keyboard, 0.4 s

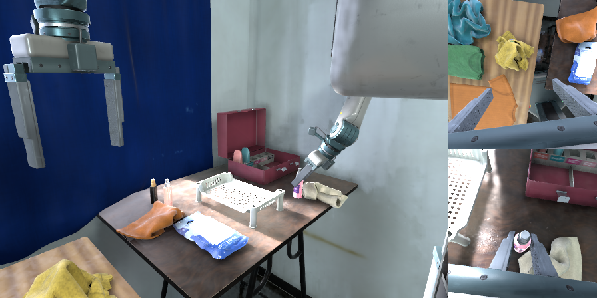R 287 397 960, -41 82 40, 70 0 72, 32. L -233 118 426, 0 100 0, 49 0 87, 128. Base. Camera 461, 0 27 96, 100 -1 0

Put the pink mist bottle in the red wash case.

R> a1 r20 x5
